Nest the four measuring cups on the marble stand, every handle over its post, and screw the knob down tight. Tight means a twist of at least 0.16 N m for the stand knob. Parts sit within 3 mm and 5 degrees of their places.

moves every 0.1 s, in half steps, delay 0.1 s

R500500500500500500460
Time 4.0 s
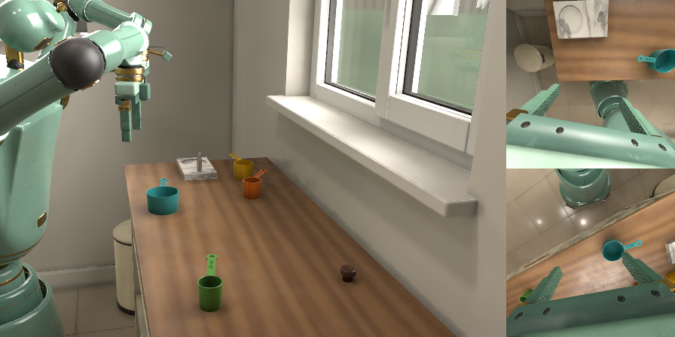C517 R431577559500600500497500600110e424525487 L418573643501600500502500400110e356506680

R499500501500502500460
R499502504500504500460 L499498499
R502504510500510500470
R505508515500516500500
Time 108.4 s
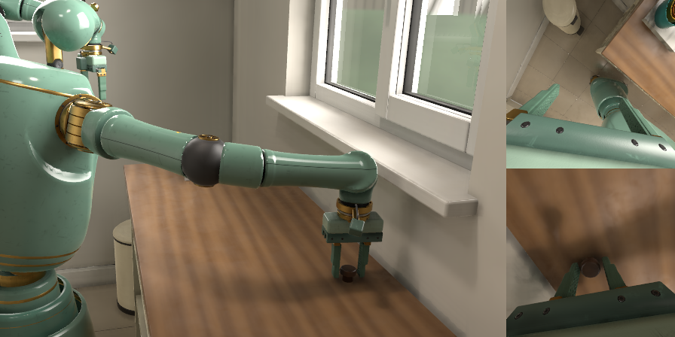C517 R553630491500600501401500488036e482567480 L376573669501600501565500424110e305506658

R499498501499500499492
hold
R499500499500500500492
hold
R499498499500500500492
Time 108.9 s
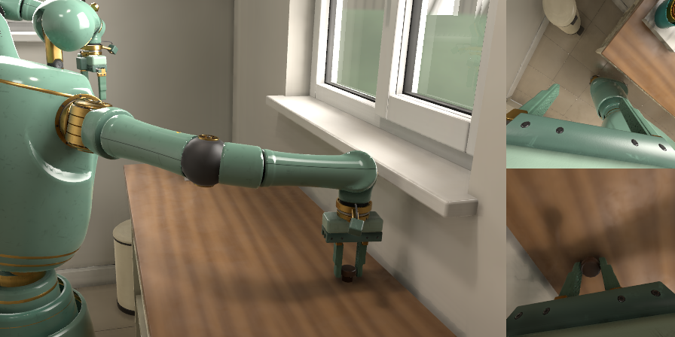C517 R553630491500600501401500488033e482567480 L376573669501600501565500424110e305506658

R500498500
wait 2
R499494499
R497488500
R497482503
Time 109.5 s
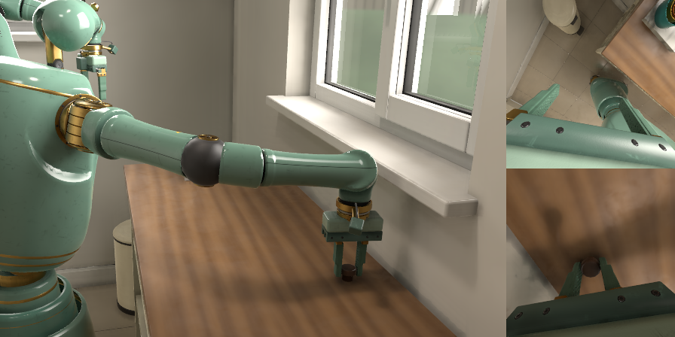C517 R553629491500600501401500488033e482567480 L376573669501600501565500424110e305506658

R496478504
R489476512500496500500
R481476521500490500500
R472476537500484503500
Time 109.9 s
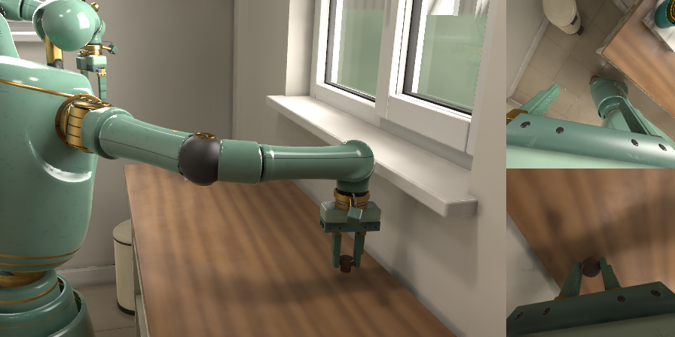C517 R552624493501600501401501486033e481565478 L376573669501600501565500424110e305506658

R465474549500478503500
R459474558500472500500
R457476563500468500500
R456480565501468501500
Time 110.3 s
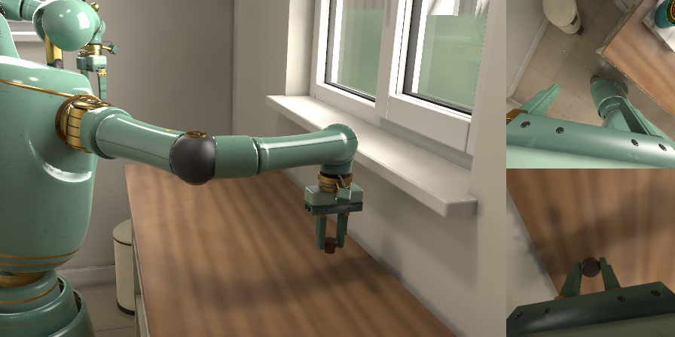C517 R544619504501600500405500468033e478564475 L376573669501600501565500424110e305506658

R457482563501468501500
R461484559501468501500
R462484557501468501500
R461486556500470503500
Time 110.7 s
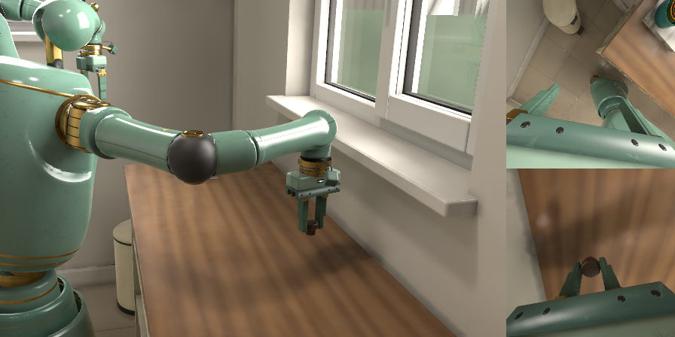C517 R535615518500600500416500446033e477563474 L376573669501600501565500424110e305506658

R462488555500470500500
R464488556500468500500
R464488559501466501500
R464488559501466501500e517494517
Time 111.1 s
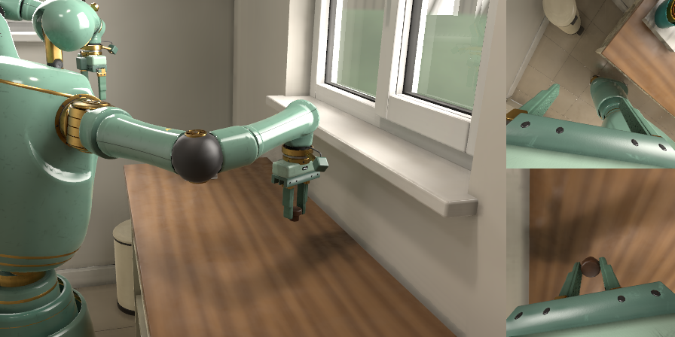C517 R527613530500600500431500428033e478563475 L376573669501600501565500424110e305506658

R464488562500466500500e518494524
R464488562500466500500e520494526
R462490560501464501500
R464488559501464501500
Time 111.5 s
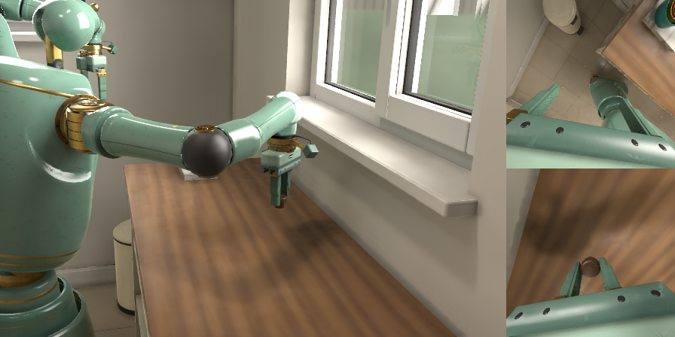C517 R519610543500600500452500412033e482562480 L376573669501600501565500424110e305506658

R464488559500464500500
R464488559500464500500
R465490560500464500500
R465490560500466500500
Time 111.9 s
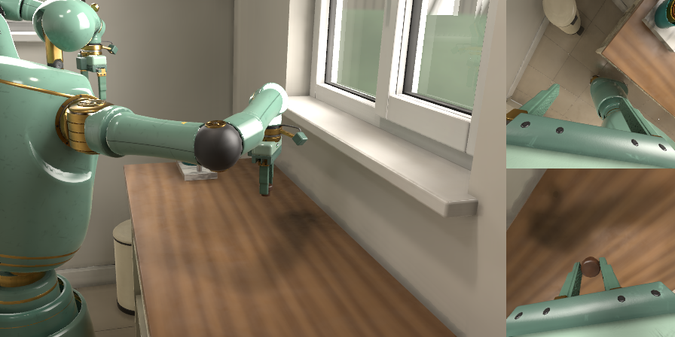C517 R512608554500600500475500403033e487562487 L376573669501600501565500424110e305506658

R465490560501466501500
R465492557501464501500
R465492557500464500500
R465492557500466500500
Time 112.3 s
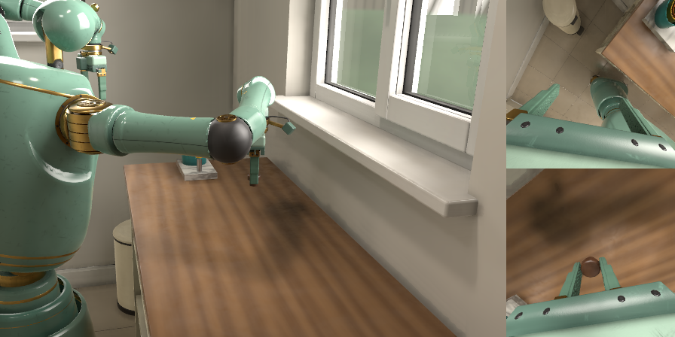C517 R503606569500600500505500400033e491561497 L376573669501600501565500424110e305506658

R467494559500466500500
R468494560501466501500
R468494560501464501500
R468492560500464500500
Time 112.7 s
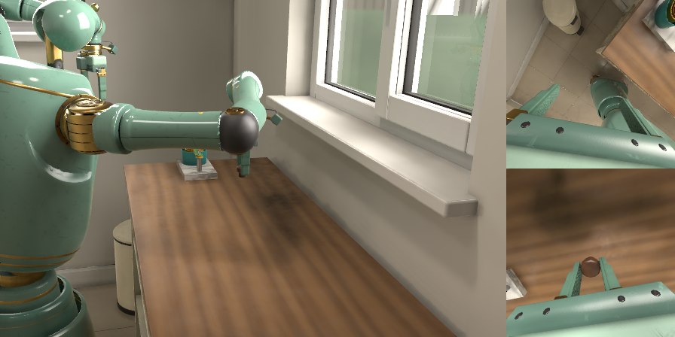C517 R496605582499600499530499405033e495559509 L376573669501600501565500424110e305506658

R467492559500464500500
R467492559500464500500
R468492560503464500500
R468492560503466500500
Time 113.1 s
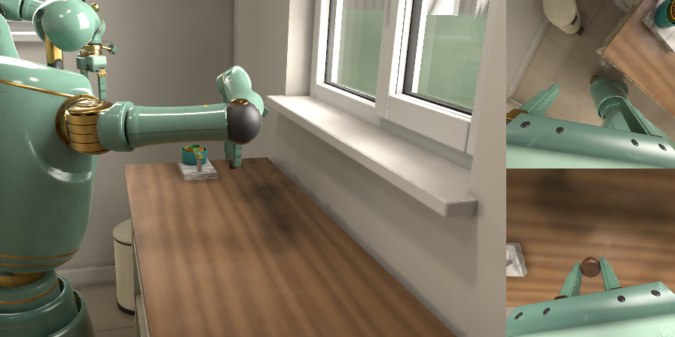C517 R489604595500600499556499417033e496557522 L376573669501600501565500424110e305506658

R468494560500464500500
R469494558500464500500
R471494557501466501500
R472494555503466500500
